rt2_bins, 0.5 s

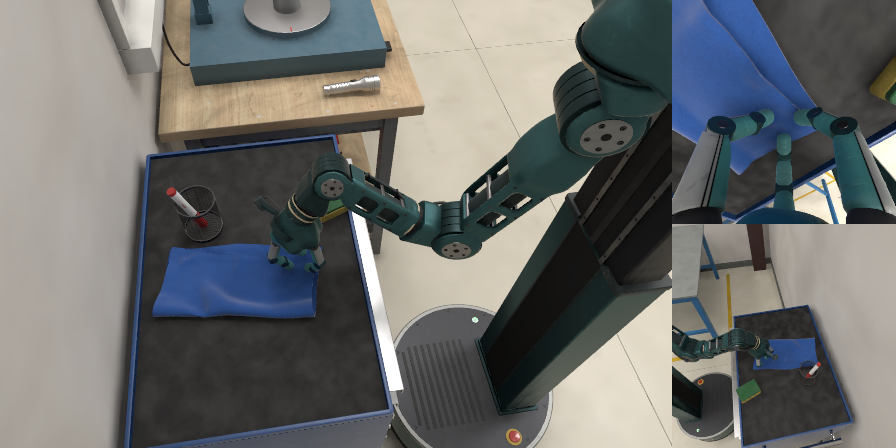R 498 -82 25, 0 1 -100, -97 -23 0, 28, tips 0 -23 153, 19 11 152, -19 11 152. Camera 508 458 927, -9 -56 -82, -99 15 0

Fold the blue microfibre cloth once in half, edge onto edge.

0 127 128 127 128 128 128 207 128 128 128 128 128 128 128 128 128
